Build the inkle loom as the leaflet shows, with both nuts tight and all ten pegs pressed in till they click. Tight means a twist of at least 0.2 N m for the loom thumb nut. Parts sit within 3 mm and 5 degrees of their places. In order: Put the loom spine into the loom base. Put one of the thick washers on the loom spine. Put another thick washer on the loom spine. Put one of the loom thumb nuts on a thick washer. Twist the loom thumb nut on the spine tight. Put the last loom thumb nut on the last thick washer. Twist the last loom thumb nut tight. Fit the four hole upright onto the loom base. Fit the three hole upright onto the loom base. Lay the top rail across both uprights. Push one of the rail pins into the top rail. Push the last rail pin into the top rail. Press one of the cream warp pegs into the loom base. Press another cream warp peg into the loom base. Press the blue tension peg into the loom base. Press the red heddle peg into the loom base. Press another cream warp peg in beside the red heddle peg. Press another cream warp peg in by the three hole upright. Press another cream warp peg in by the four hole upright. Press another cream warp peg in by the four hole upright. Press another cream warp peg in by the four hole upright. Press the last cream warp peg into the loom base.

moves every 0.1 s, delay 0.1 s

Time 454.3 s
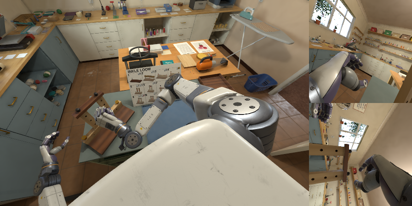C555 R441615319462519591419447477018t515523624i516570626m507544574r490540566l479539559e529595342 L372650296522527594585542468044t515483624i521424625m504424625r487423621l472421609e439632190

R565516511500510494500e550504501 L555499522501512467500
R563516511500509494500e556506494 L546501518501510472500
R563516511499510494500e560505491 L534502512501508479500
R563514510499510494500e561500488 L519501506500505489500
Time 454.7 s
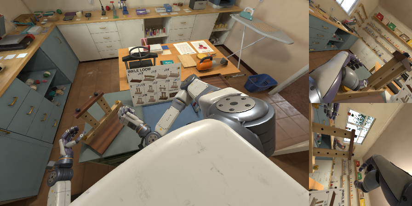C555 R467621324476522594412453488018t515523624i516570626m507544574r490540566l479539559e549597342 L393650304544512589589506455044t515483624i521424625m504424625r487423621l473421609e434630182

R565514509500509493500e557494487
R565514509500509493500e559489485 L501500500500501499500
R563513509500509494500 L500500500
R563513509499510494500
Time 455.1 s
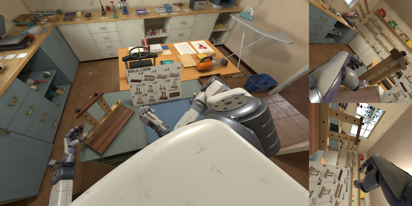C555 R494627328490525596408462500018t515523624i516570626m507544574r490540566l479539559e574594337 L396650305548508587588499452044t515483624i521424625m504424625r487423621l473421609e432629181

R564515509499510494500
R564515510499510494500e542475485
R562514512500509494500
R562513512500509493500
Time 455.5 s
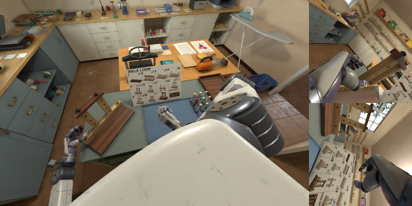C555 R520632332504526596406469513018t515523624i516570626m507544574r490540566l479539559e592586332 L396650305548508587588499452044t515483624i521424625m504424625r487423621l473421609e432629181

R562513512500509493500
R562513511499509493500
R564514512499510494500
R563514512499510494500
